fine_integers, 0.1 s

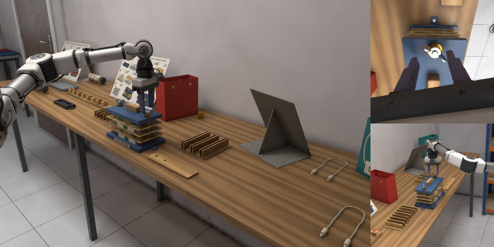R 809 -34 171, 0 0 -100, -99 -12 0, 48. Base. Camera -11 -850 550, 74 56 -37, 60 -80 -1
80882,-3410,17116,23455,-20865,-5,4783,0,0,0

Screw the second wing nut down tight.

80380,-3914,16416,23463,-20900,26,2801,18,-16,-7
